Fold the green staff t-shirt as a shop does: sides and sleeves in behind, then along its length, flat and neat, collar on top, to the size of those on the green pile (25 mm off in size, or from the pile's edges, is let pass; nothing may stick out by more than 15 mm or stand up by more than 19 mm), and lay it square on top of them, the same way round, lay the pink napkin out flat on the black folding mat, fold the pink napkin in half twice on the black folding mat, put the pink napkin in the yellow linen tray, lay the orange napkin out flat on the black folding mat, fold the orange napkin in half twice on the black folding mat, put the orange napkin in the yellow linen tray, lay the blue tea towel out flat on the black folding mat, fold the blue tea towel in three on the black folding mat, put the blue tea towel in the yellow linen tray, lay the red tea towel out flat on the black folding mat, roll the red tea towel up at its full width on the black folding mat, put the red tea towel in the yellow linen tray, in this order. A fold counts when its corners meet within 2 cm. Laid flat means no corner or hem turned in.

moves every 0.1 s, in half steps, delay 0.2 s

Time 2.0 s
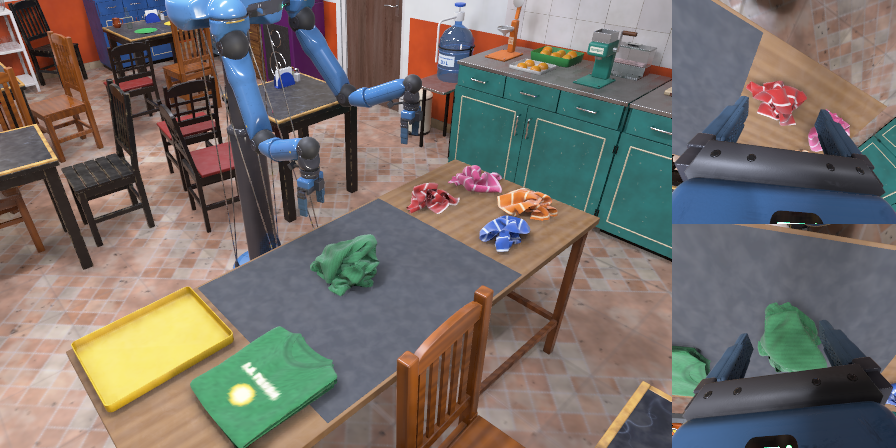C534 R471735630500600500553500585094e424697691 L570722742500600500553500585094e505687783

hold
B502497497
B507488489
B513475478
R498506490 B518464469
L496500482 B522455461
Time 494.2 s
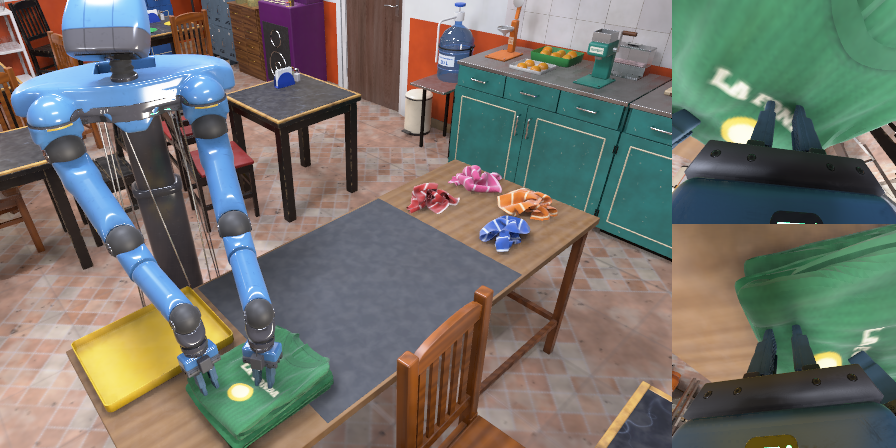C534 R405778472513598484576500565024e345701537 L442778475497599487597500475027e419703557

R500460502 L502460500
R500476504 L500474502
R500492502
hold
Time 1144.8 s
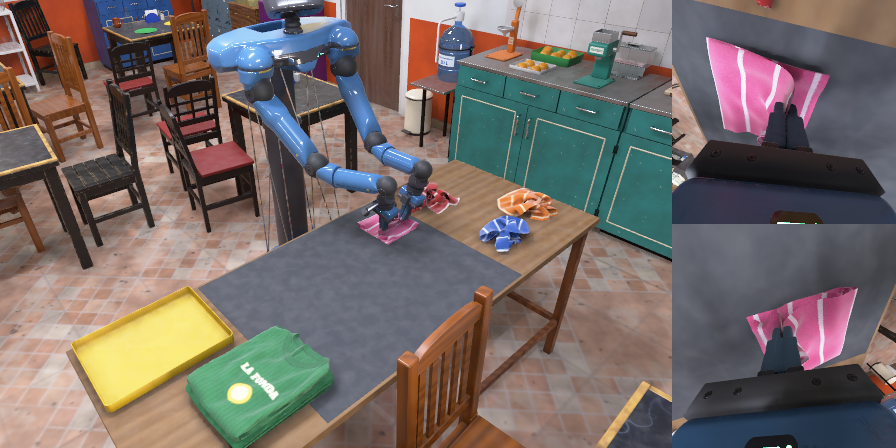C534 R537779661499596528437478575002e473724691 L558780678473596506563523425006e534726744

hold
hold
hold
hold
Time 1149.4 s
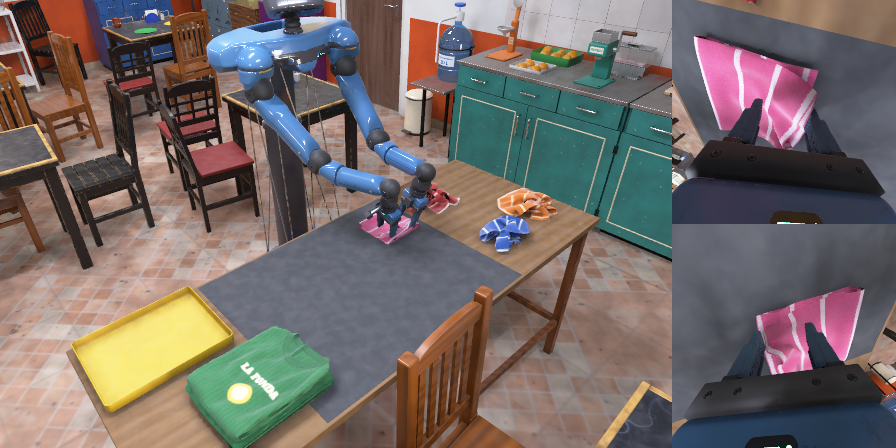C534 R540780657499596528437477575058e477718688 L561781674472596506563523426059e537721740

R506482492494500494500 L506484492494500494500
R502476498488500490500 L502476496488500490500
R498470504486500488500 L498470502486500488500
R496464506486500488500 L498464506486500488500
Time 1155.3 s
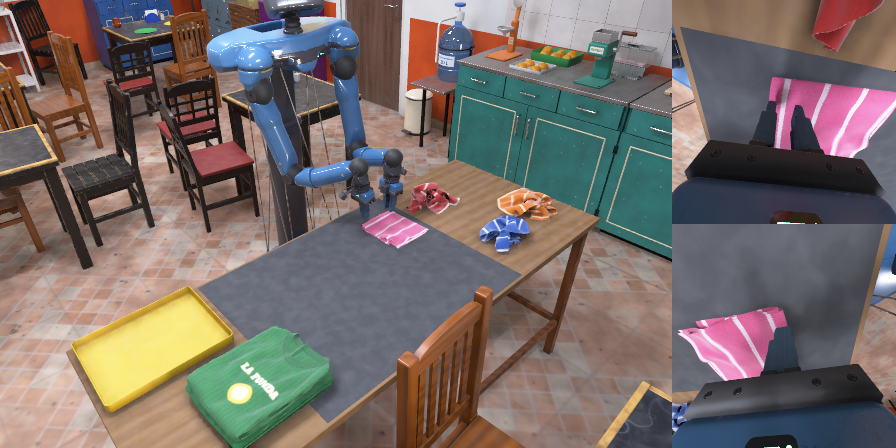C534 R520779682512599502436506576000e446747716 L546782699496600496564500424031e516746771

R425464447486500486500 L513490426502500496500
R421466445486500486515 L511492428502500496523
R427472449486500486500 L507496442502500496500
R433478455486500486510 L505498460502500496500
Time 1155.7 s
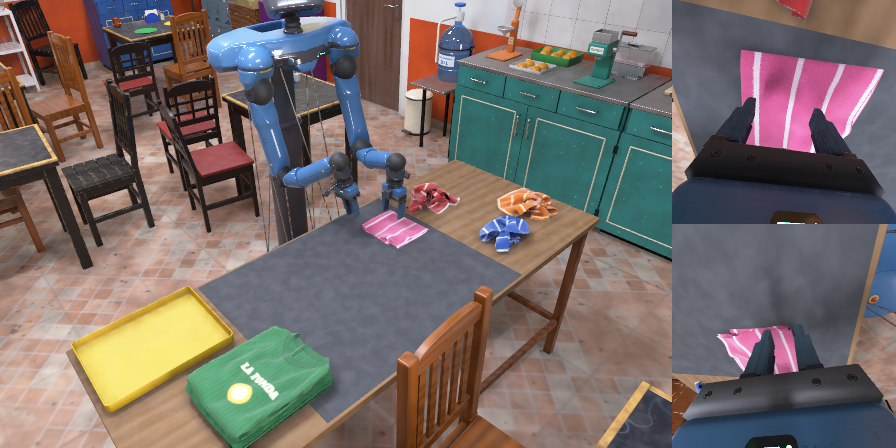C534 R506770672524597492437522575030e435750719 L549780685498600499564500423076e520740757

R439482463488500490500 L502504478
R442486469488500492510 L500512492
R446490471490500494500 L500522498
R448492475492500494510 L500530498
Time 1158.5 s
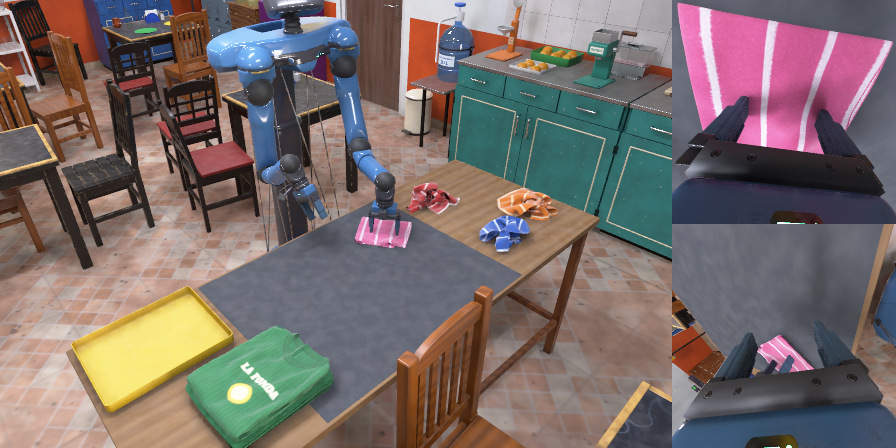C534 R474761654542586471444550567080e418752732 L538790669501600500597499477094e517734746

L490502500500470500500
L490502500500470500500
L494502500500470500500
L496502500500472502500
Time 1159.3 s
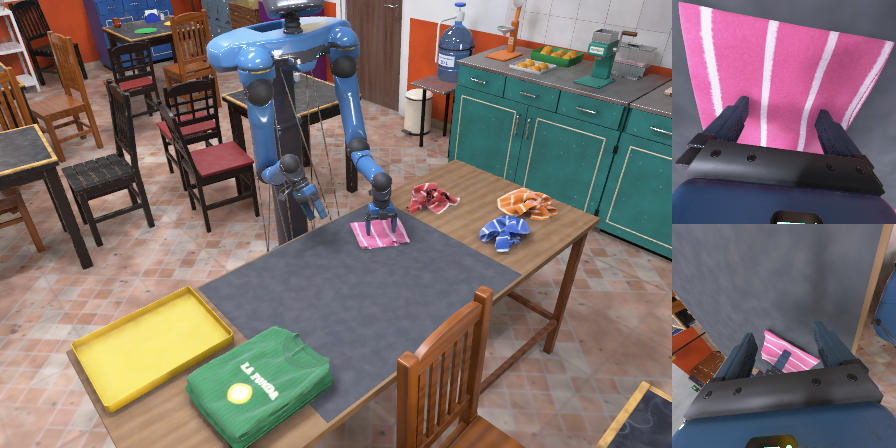C534 R474761654542586471444550567080e418752732 L535790669500600500599500517094e516734746

L500502500500484500500
L498502500502470500500
L496502502502466500500
L496502502500466500500
L496502502500466500500
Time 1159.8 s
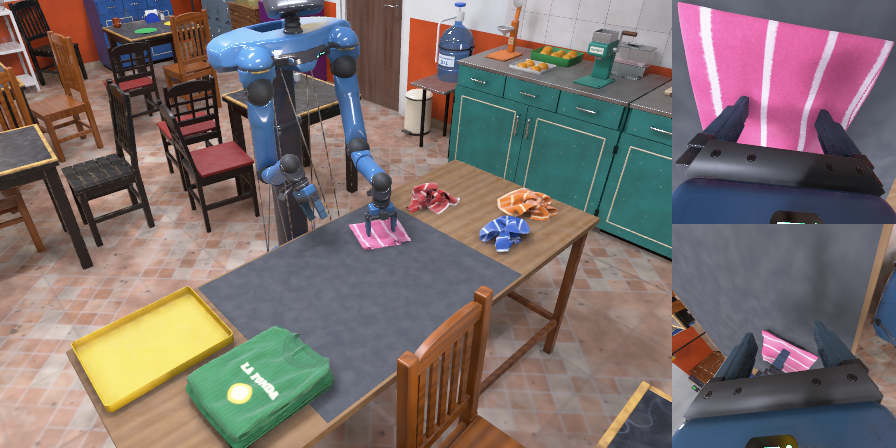C534 R474761654542586471444550567080e418752732 L535790669500600500596500528094e515734746

L494502502500466500500
L494502500500466500500
L492502500500466502500
L492502500500464502500
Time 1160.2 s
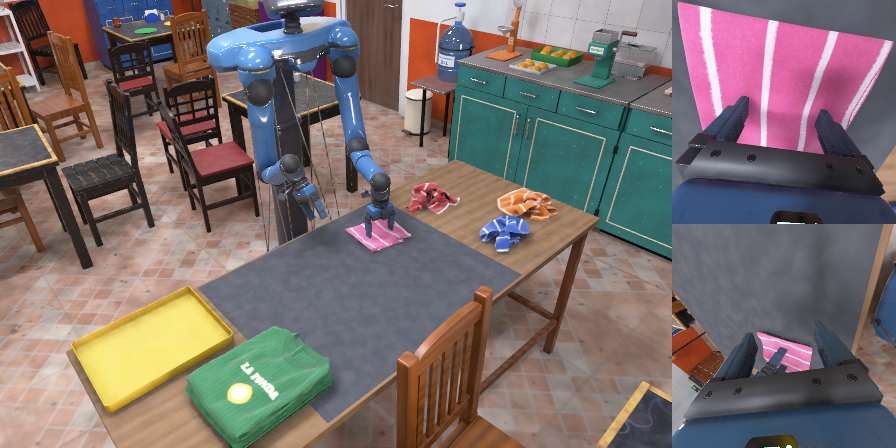C534 R474761654542586471444550567080e418752732 L534790669500600500586499552094e515734746

L492502502500464500500
L490502502500466500500
L490502502500466500500
L490502502500466500500
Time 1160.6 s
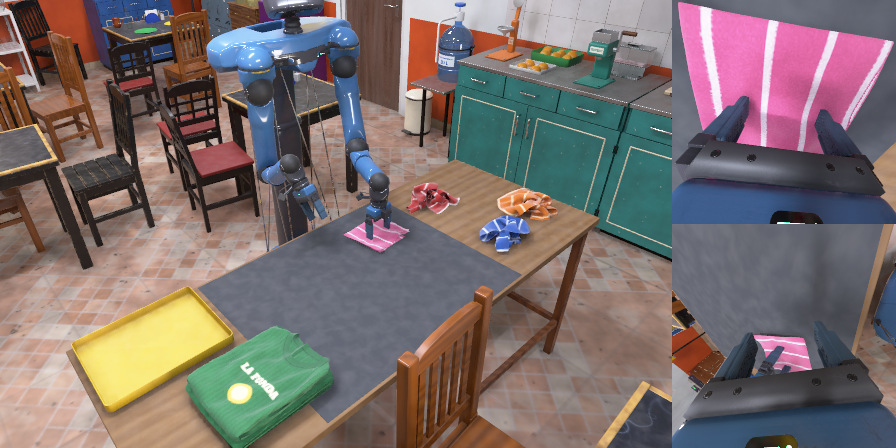C534 R474762654542586471444550567080e418752732 L532790669500600500569500572094e514735747

L490502504500466500500
L492502504500466500500
L492502504500466500500
L494502504500466500500
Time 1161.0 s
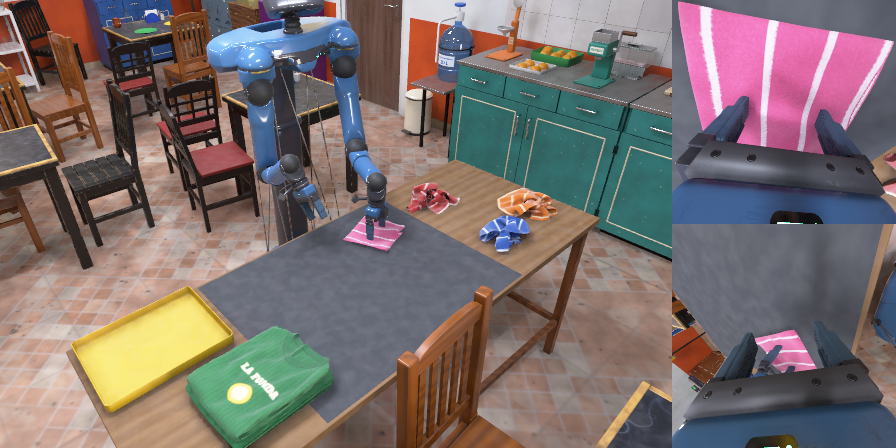C534 R474761654542586471444550567080e418752732 L530790670500600500548500588094e513735747

L494502502500466500500
L494504502500468500500
L492504504500468500500
L492504506500468500500
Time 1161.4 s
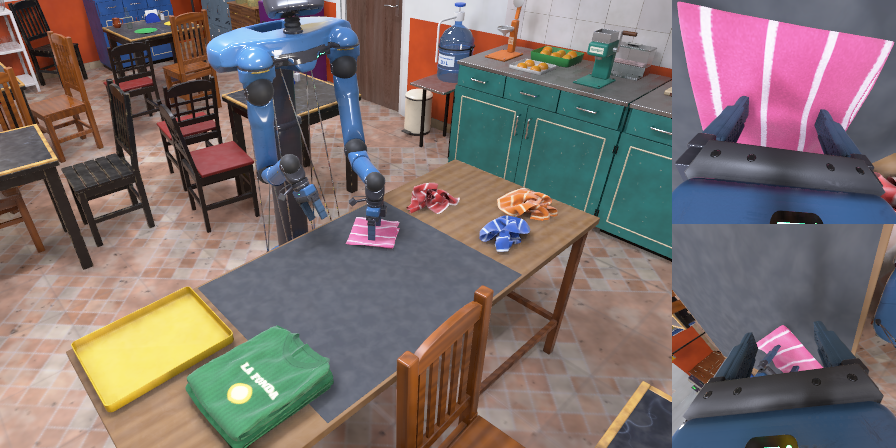C534 R474761654542586471444550567080e418752732 L529790670500600500524500597094e513736748

L492504506500468500500
L494502506500468502500
L494502506500468502500
L494502506500468500500
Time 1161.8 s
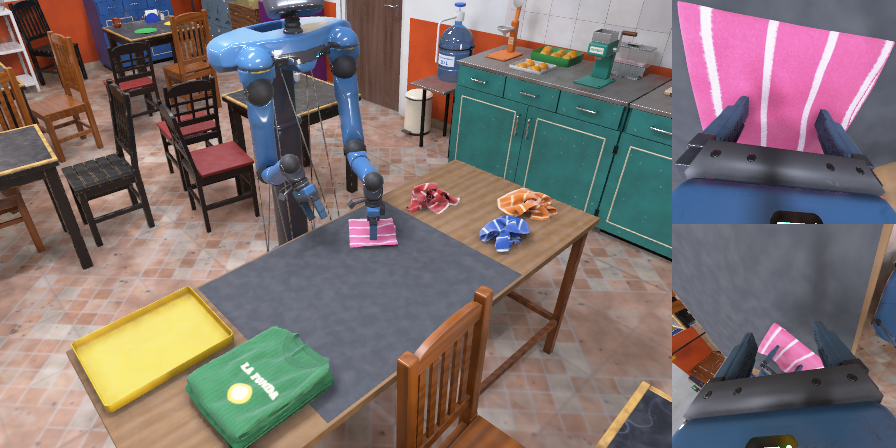C534 R474761654542586471444550567080e418752732 L527790671500600500500500600094e512736749

L492502508500468500500
L492502508500468500500
L492502508500468500500
L492502508500468500500
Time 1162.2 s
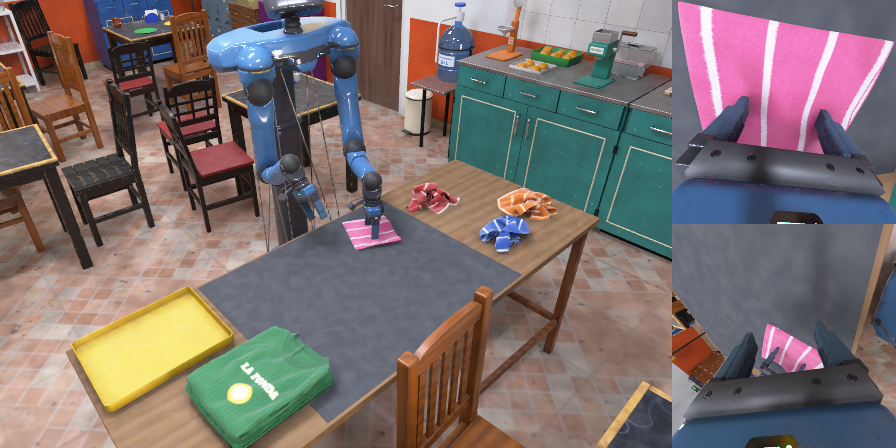C534 R474762654542586471444550567080e418752732 L526790672500600500476500597094e511737750

L490502510500468500500
L488502510500468500500
L488502510500468500500
L486504512500478500500
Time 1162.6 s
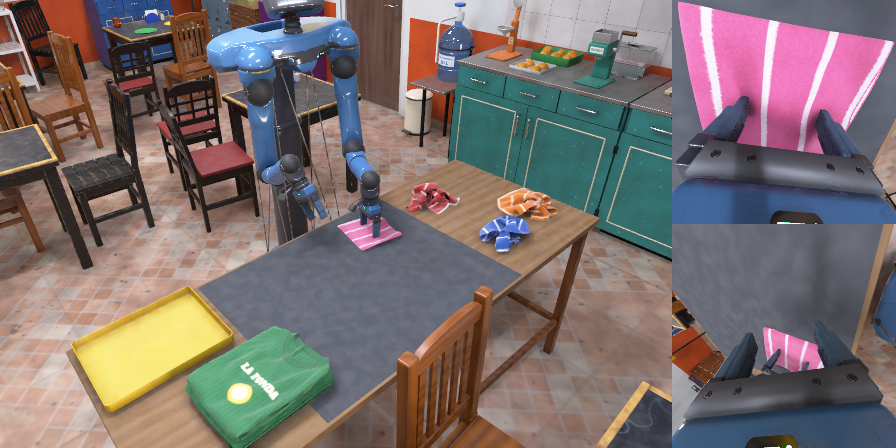C534 R474761654542586471444550567080e418752732 L524790674500600500454500589094e510739752

L484504516500488500500
L480504522500492500500
L478504526500492500500
L478504528500492500500
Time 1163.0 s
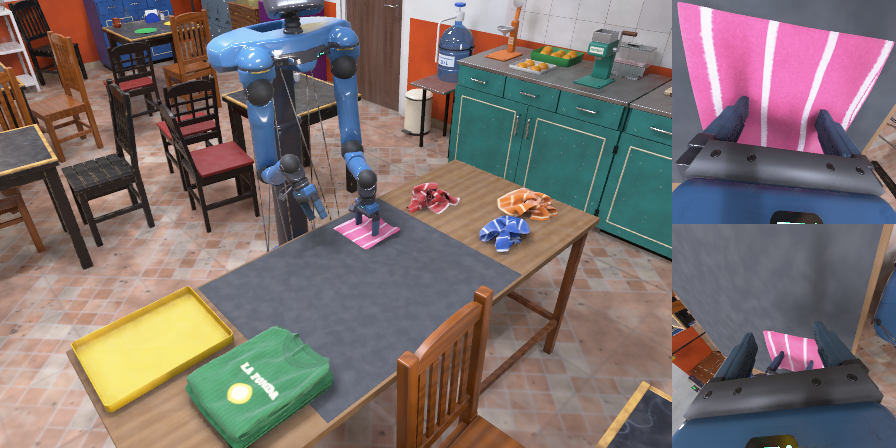C534 R474761654542586471444550567080e418752732 L521790676500600500439500579094e509740755

L478506528500494500500
L478504526500496500500
L478504526
L478504526
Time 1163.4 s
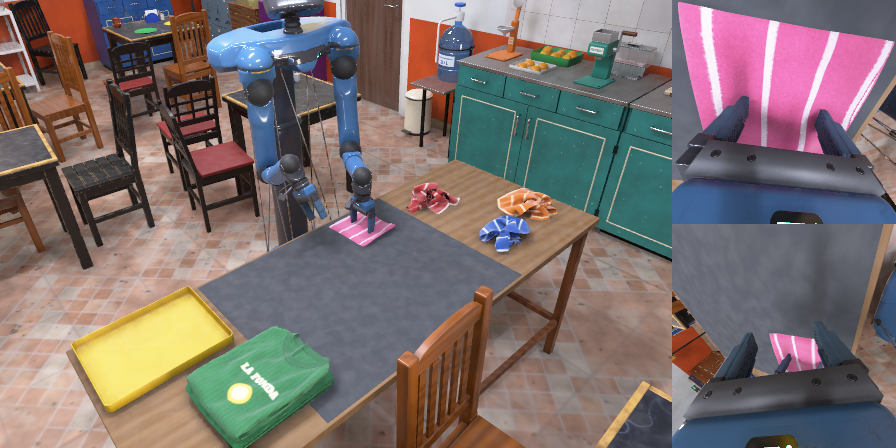C534 R474761654542586471444550567080e418752732 L516790681500600500435500576094e507743760

L478504526
L482504524
L486504522
L488504516
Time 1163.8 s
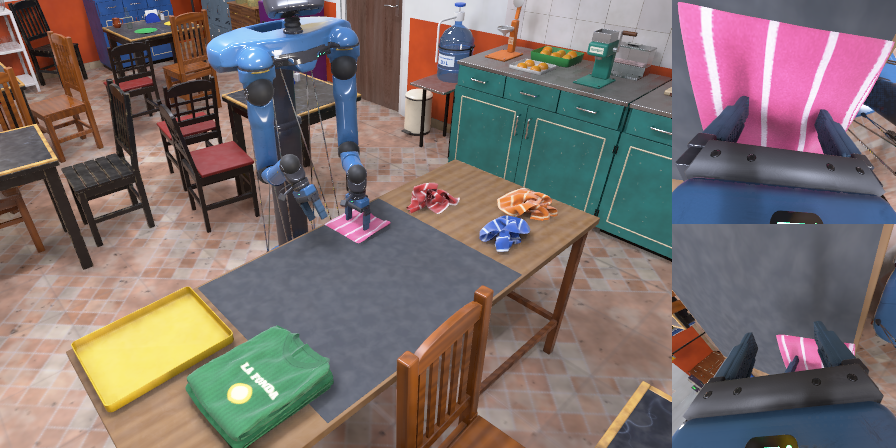C534 R474762654542586471444550567080e418752732 L511790687500600500434500575094e505745765

L490504512
hold
hold
hold
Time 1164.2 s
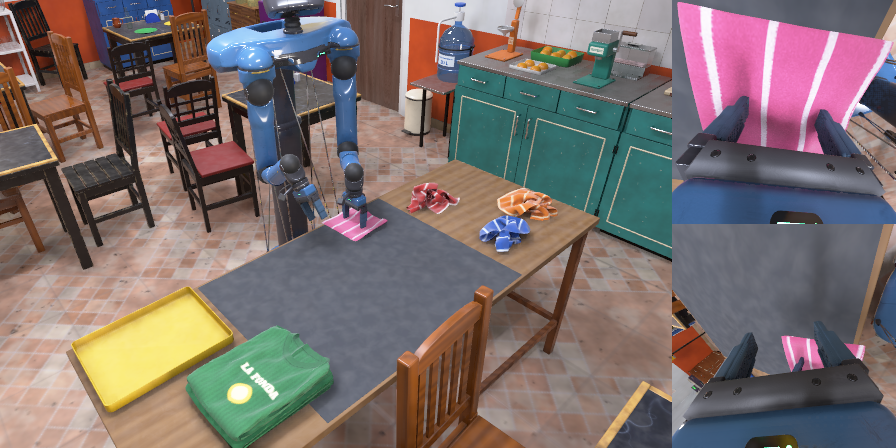C534 R474761654542586471444550567080e418752732 L509790690500600500434500575094e504747768

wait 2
L496504506
L494504508
L492504510
L492504510
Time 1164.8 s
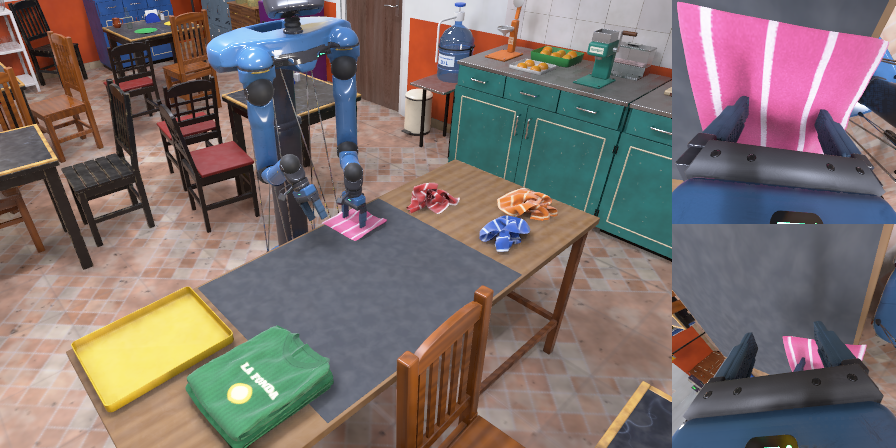C534 R474762654542586471444550567080e418752732 L508790691500600500434500575094e504747769

hold
L500500504
L500488502498500498500
L502472502494500494500
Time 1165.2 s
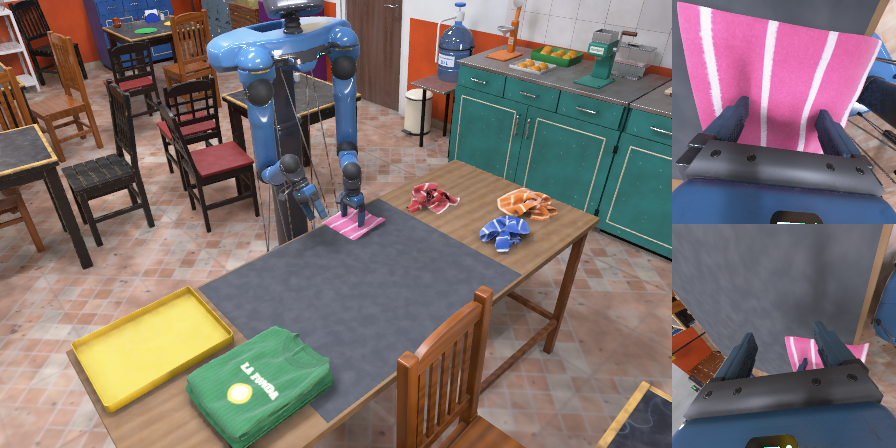C534 R474761654542586471444550567080e418752732 L507790692500600500434500575094e504747770

L502462502492500494500
L502464502494500494500
L502480500496502496500
L502494500
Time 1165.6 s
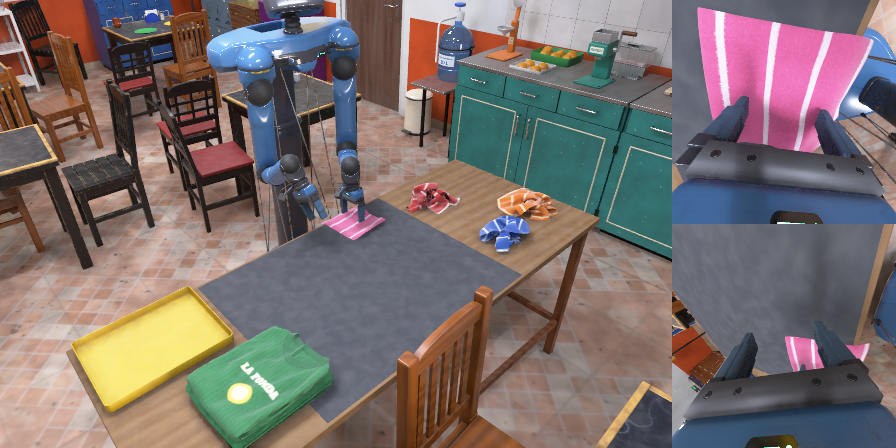C534 R474761654542586471444550567080e418752732 L508784692503600496434505575094e503748772

L502500500500500500500
hold
L500498500500504498497
L506490500498522494500
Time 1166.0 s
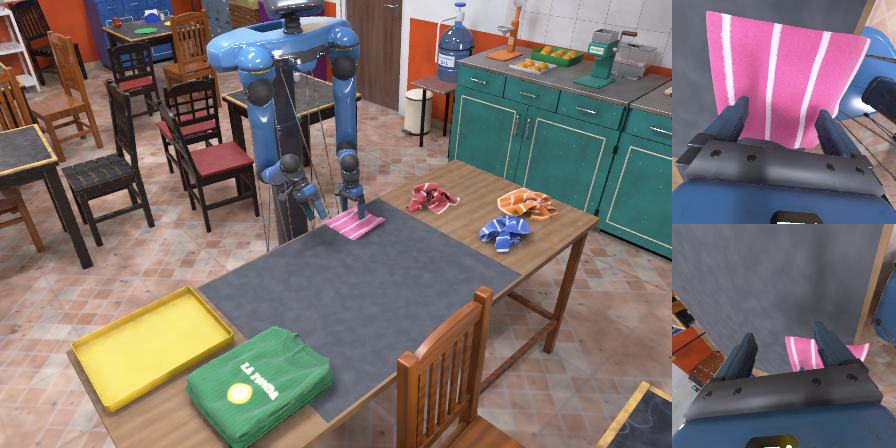C534 R474762654542586471444550567080e418752732 L508783692504600494435507575094e503748772

L512482502498542490490
L518472504498550486500
L524462504496550484500
L530458506496552486500
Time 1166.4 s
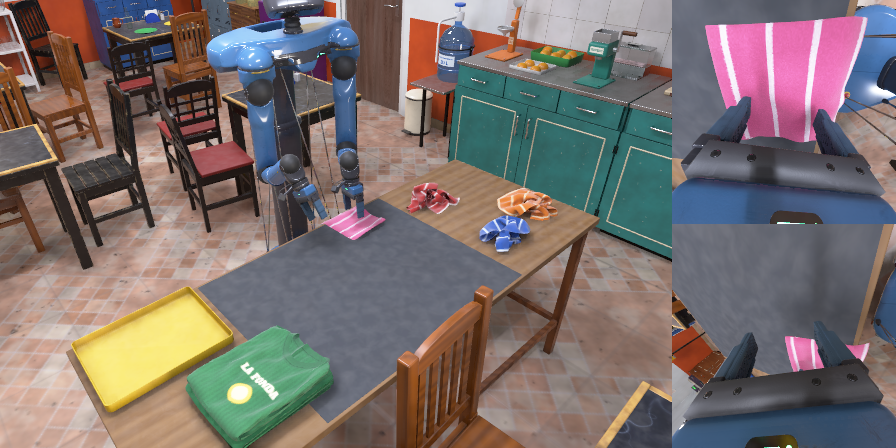C534 R474761654542586471444550567080e418752732 L510780693508599492453511588084e503748772

L532458509496552486496
L528464510496552486500
L524474510498552484500
R504500502498500496500 L522484510500550478500
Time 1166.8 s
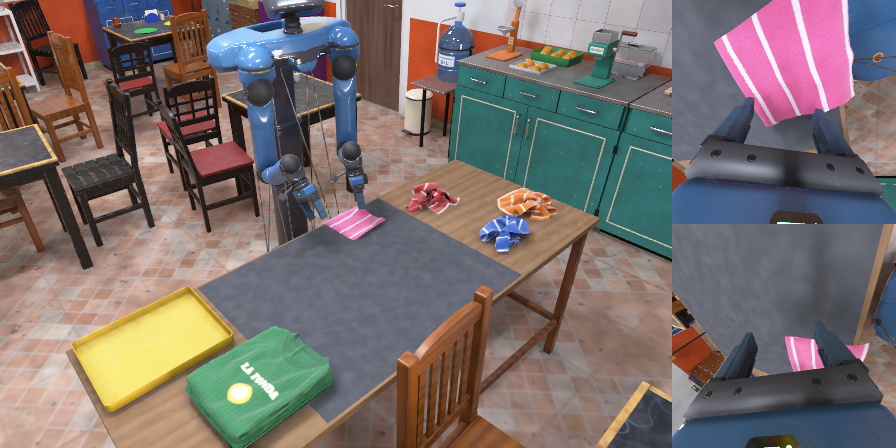C534 R474762654542586471444550567080e418752732 L516771694515598484492518598080e503749775

R508500504494500494500 L520488510502550474500
R512502512494500494500 L518492512504552470500
R518506518494498494500 L518492512502552470500
R522508524494498492500 L520494512502552470500
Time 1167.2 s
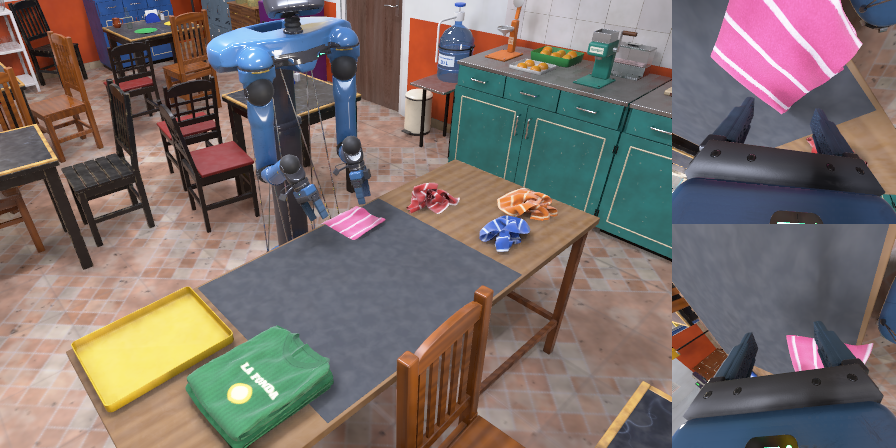C534 R476762655545584469446553565080e417752734 L521767696523595477533515593080e503750779

R526508528494500492500 L520494510502550470500
R528508530492500494500 L516494508502550470500
R527510532492500494500 L514496508502550470500
R529510532494498492500 L514496508502552470500
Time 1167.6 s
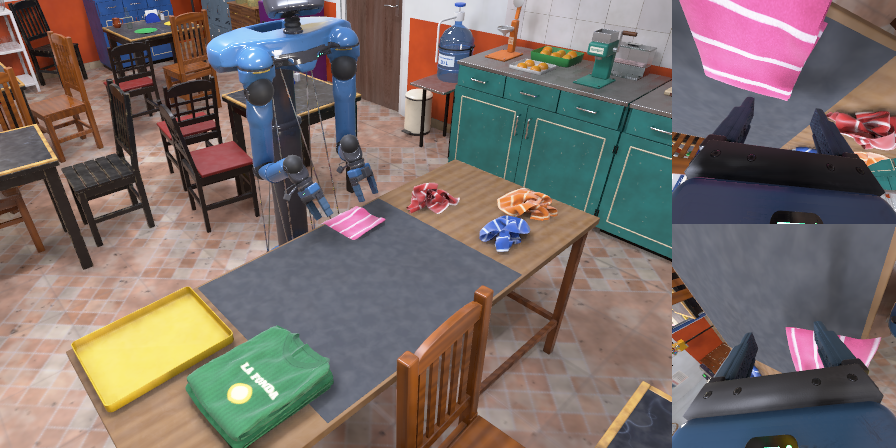C534 R481764660549580466448559562080e413751740 L525766699533588467569501573080e503751787

R531508533494498492500 L516496508502552470500
R530508530494500492500 L514496506502550470500
R530510528494500494500 L512496506504550470500
R530510528494500494500 L510498506507548466500
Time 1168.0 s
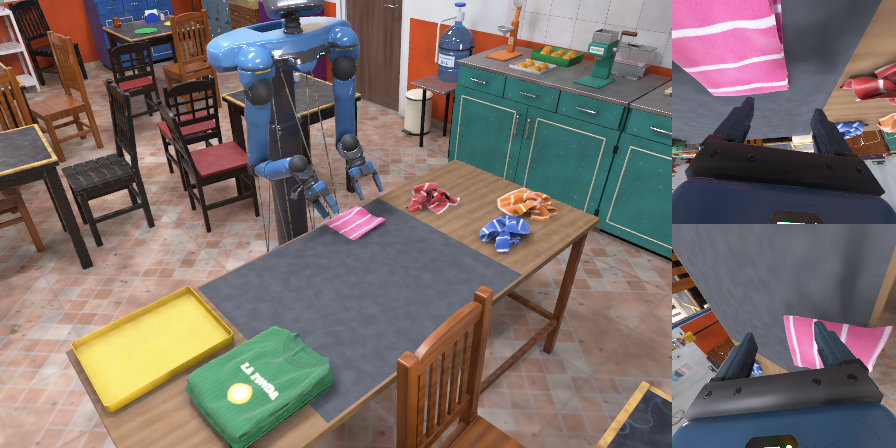C534 R488766667554575462451565559080e406750745 L528765700537581454590481540080e502752798

R532510529492500492500 L510504506507544462500
R534508531492498492500 L508508508509542462500
R535508533492498492500 L506512510509540462500
R535508533492500492500 L506516510509540460500
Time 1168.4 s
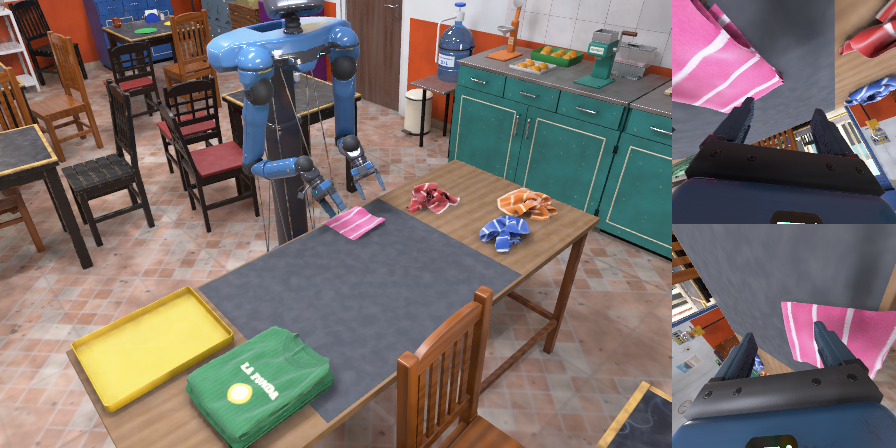C534 R495768673557570458455570555080e400749745 L531765702540573444590456506080e502751807

R536506531492500494500 L504520510509542460500
R534504529492500494500 L502518508509542462500
R528504524492500492500 L502516506509542462500
R520504516492500492500 L500510504509542462500
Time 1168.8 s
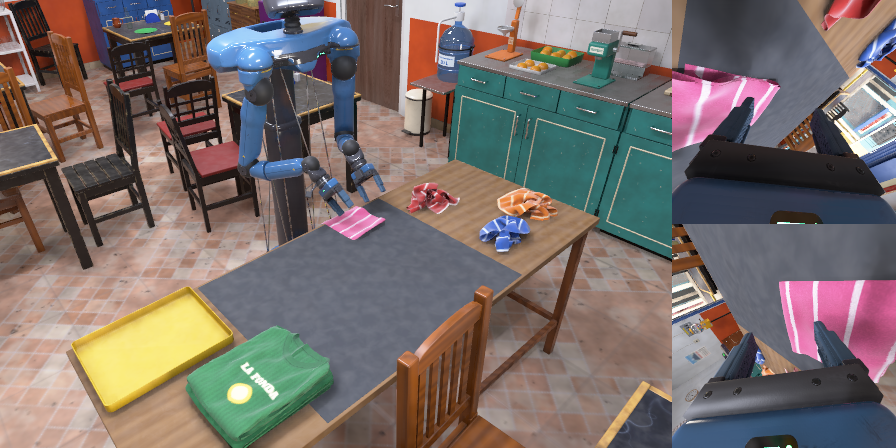C534 R503769680561564454458576550080e396748741 L532769704541565436570432476080e501750818

R512502510492500494500 L500506502509538464500
R506500504496500496500 L500502502504524478500
L500500500
hold
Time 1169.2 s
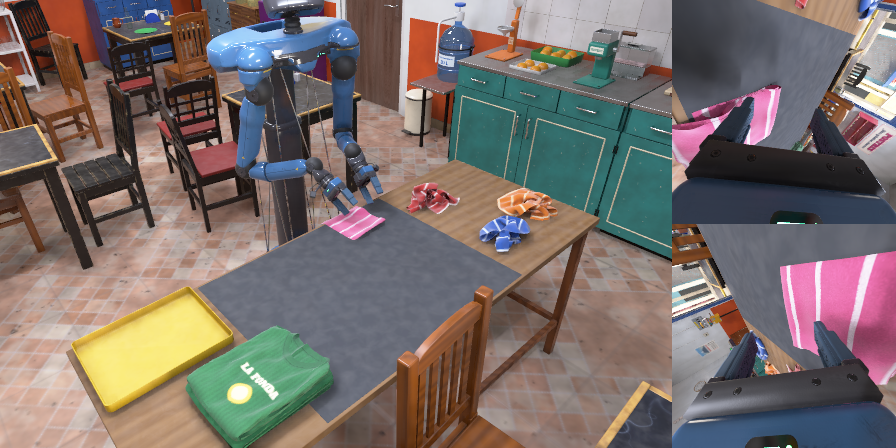C534 R506770684564559450462580546080e394748738 L532771704538558428539420455080e499748825

hold
B499500500
B492498500
B479493501
B465489501
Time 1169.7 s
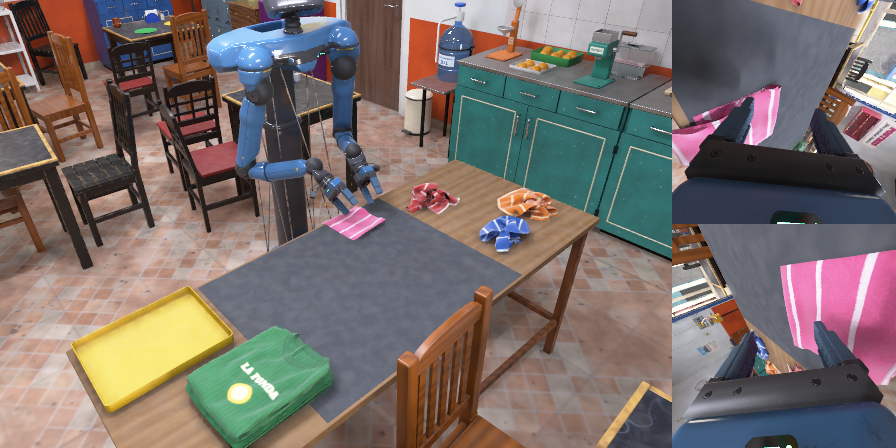C534 R507770683564558450463580546080e394748739 L532771704537558428538419455080e498748826

B454486501
B448484501
B446483501
B449484501
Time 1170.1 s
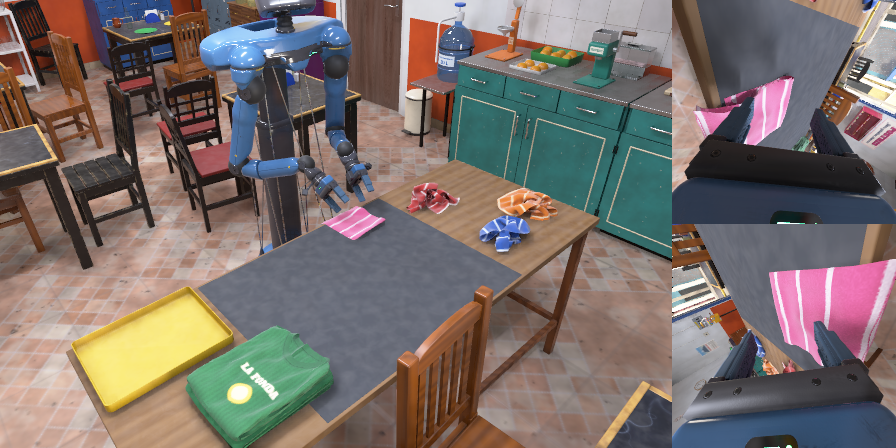C534 R495770691564559450462580546080e382748746 L521772712537558428538419455080e486748834

B457487502
B469490501
B482494500
hold
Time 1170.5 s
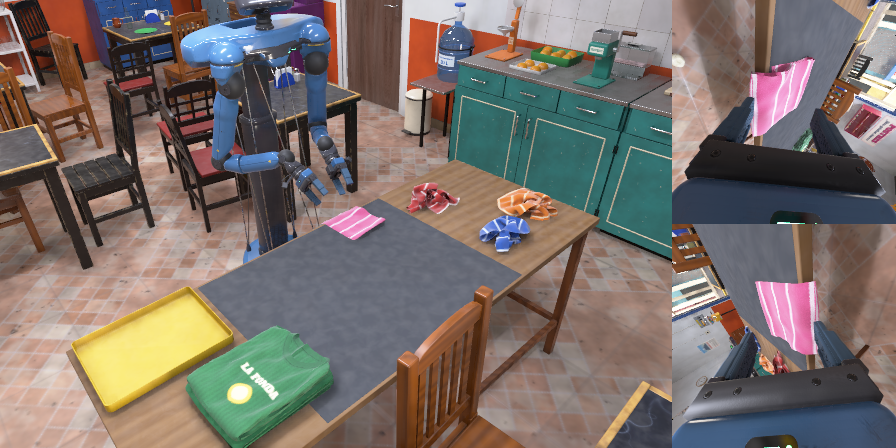C534 R475770705564558450463581546080e363748759 L500771726538558428538419455080e466748846

hold
hold
hold
hold
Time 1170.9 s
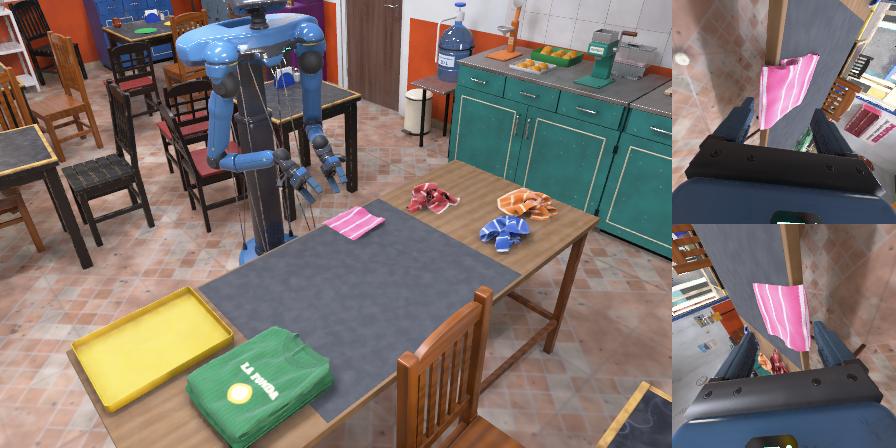C534 R471770707564558450462581546080e358748761 L496771728538558428538419455080e462748849

hold
hold
hold
hold
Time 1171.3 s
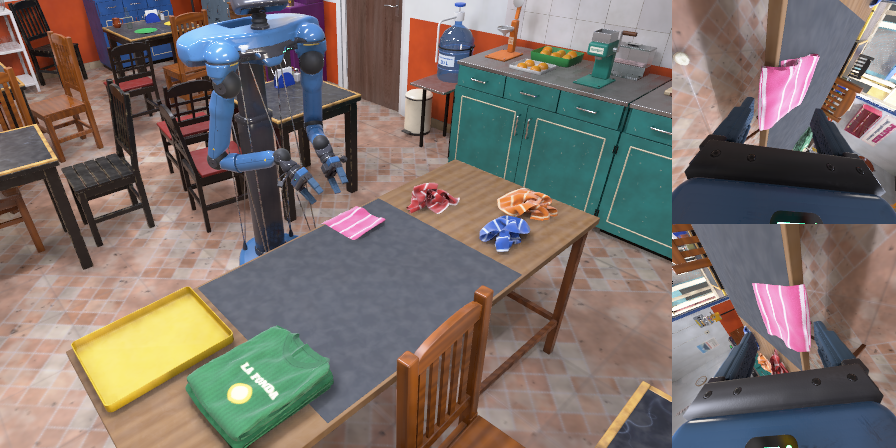C534 R471770707564558450462581546080e359748761 L496771728538558428538419455080e462748849

L500500500
R500502500496500498500 L500502500496500498500
R500508500490500492500 L500506500490500492500
R502516502486500488500 L500514500486500488500
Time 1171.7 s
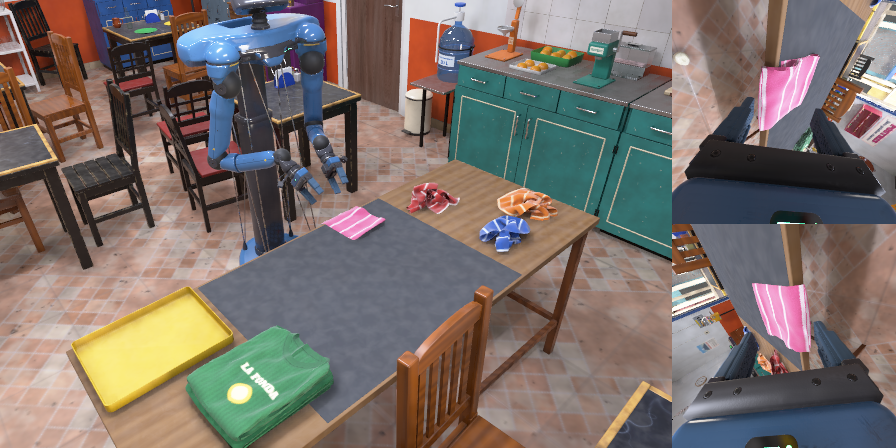C534 R472770707564558450462580546080e359748761 L497771728538558428538419455080e462748849

R504526504484500486500 L500524500484500486500
R506534504484500486500 L500534500484500486500
R504540506484500488500 L498540500484500486500
R504540506484500488500 L498538500484500486500
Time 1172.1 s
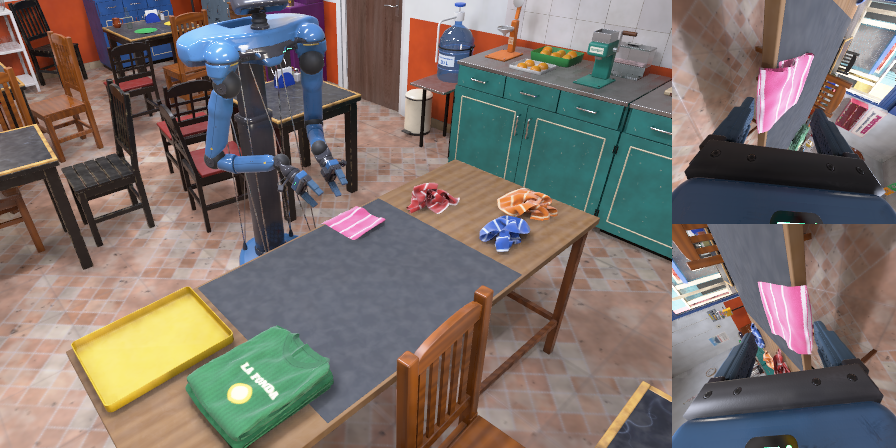C534 R472774707568548445469587538080e355747761 L497774728542548423531413463080e463747853

R504538506484500486500 L498536500486500486500
R506534504484500486500 L498532500486500488500
R506530504484500486500 L500528500484500488500
R506526506484500486500 L502524500484500486500
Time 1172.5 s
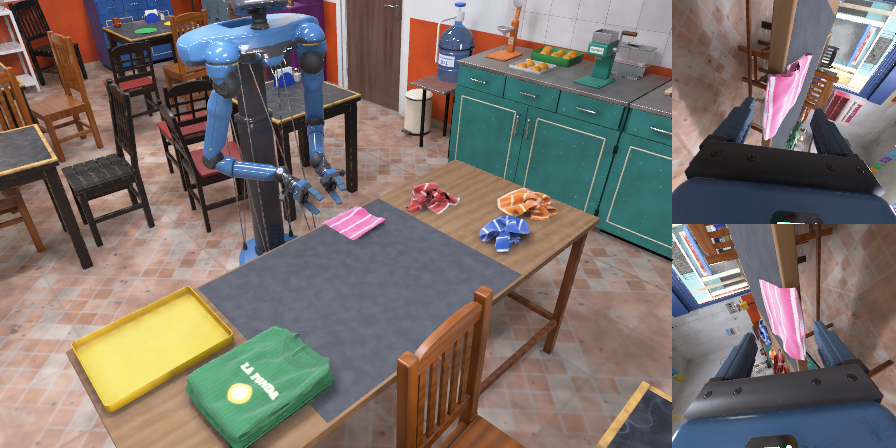C534 R473782708572534440478594527080e354747759 L497783728547534418522406474080e464746854

R506526506486500488500 L500524496484500486500
R506524504486500488500 L498524496484500488500
R504522504484500486500 L500520498484500488500
R504516504484500486500 L500514500484500486500
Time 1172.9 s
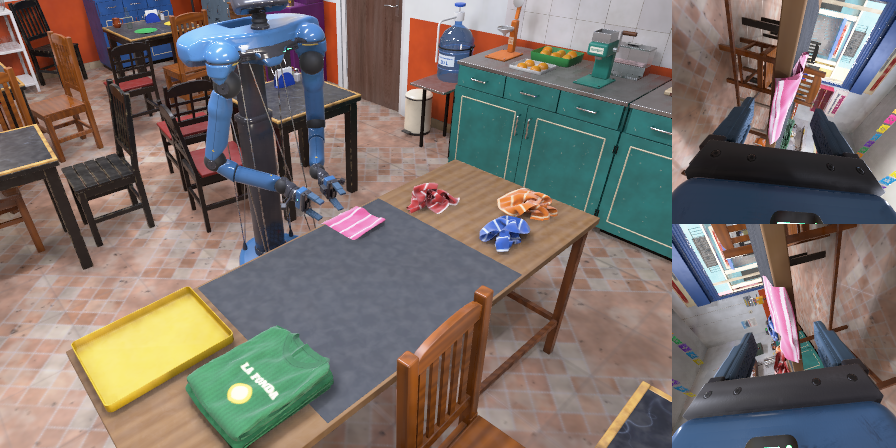C534 R475789710575519437488598515080e357748756 L497789728549519415512402485080e466747851

R502508502484500486500 L498510500484500486500
R502502502488498490500 L498504500486500490500
R500502502494498496500
L500498500
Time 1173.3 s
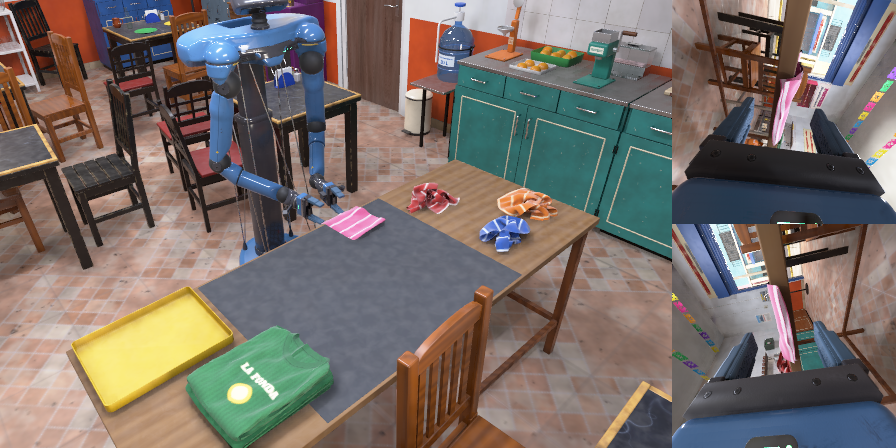C534 R475793710576503436498600503080e362749755 L496793727550503414502400497080e466749846

hold
hold
R508496488500500500495 L510496490500500500495
R518494476500500500490 L520494478500500500490
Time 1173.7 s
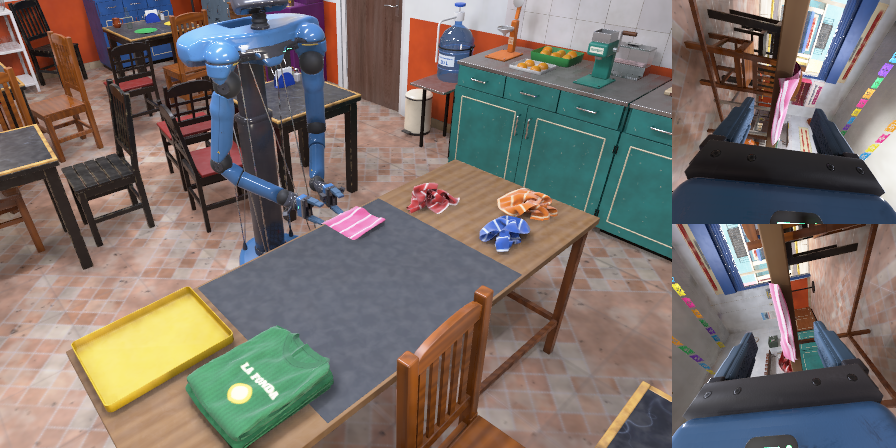C534 R475793711577500436500600500080e363749755 L496793728550500414500400500080e466749845

R527492468 L526492470
R529492466 L529492468
R524492470 L526494472
R518496476500502500494 L520498478500500500494
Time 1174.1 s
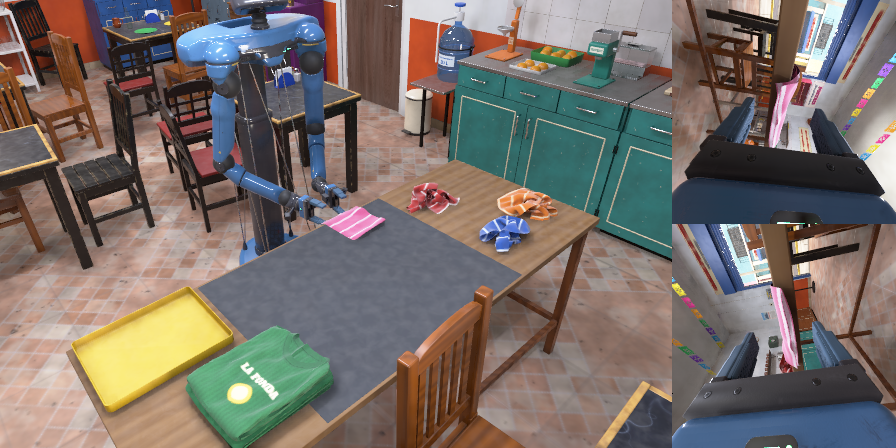C534 R479792706577500436500600500070e366750756 L500792723550500414500400500073e465750842

R516498480 L516498482
R514498484500500500500 L514498484
R510500488 L512498488
R508500492500500500495 L508500492500500500495
